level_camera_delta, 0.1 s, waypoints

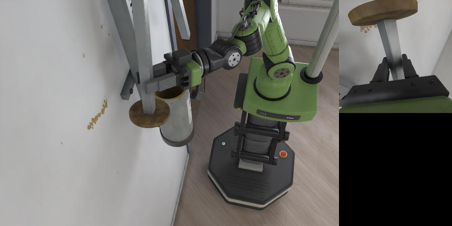R -120 605 444, -85 -22 -47, 52 -22 -83, 35. Camera 2265, -9 86 51, 99 11 0

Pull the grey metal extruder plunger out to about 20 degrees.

R498495487497499501465
